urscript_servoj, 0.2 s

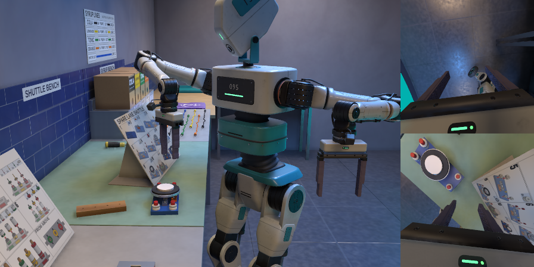R joints 113 32 -111 115 -75 74 -99, 387 -107 129, 1 1 -100, -6 -100 -1, 68. L joints 101 133 -98 137 -95 95 -127, 157 477 88, 0 0 -100, 75 -66 0, 111. Torso joints 386. Base. Camera 1224 1055 565, -63 -74 -24, -76 65 -1
servoj([1.9783, 0.5517, -1.9380, 2.0052, -1.3164, 1.2955, -1.7280]) # right
rq_move(120) # right
servoj([1.7624, 2.3240, -1.7117, 2.3963, -1.6588, 1.6633, -2.2116]) # left
rq_move(34) # left
set_torso([0.386])
set_base([0.000, 0.000, 0.0000])

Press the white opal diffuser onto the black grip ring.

servoj([1.9834, 0.5747, -1.9405, 2.0310, -1.3136, 1.3039, -1.7264]) # right
servoj([1.7620, 2.3234, -1.7119, 2.3965, -1.6598, 1.6633, -2.2108]) # left
set_base([0.000, 0.000, 0.0001])
